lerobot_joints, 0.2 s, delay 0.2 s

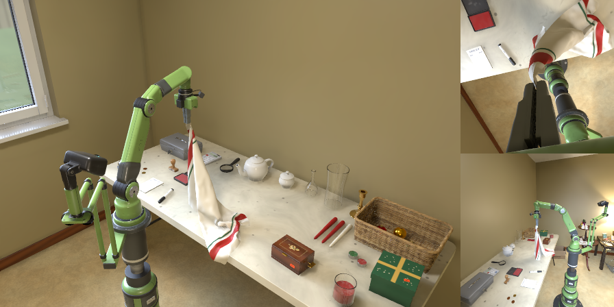R joints -57 22 59 -43 122 -32, 228 346 469, 1 0 -100, 72 -69 0, 2. Camera 363 -1301 1153, 3 89 -45, 100 -4 0
{"j1.pos": -56.8, "j2.pos": 22.4, "j3.pos": 58.6, "j4.pos": -42.5, "j5.pos": 122.4, "j6.pos": -31.7, "grip.pos": 2}

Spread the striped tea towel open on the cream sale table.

{"j1.pos": -61.9, "j2.pos": 17.9, "j3.pos": 65.6, "j4.pos": -40.2, "j5.pos": 119.0, "j6.pos": -33.3, "grip.pos": 4}
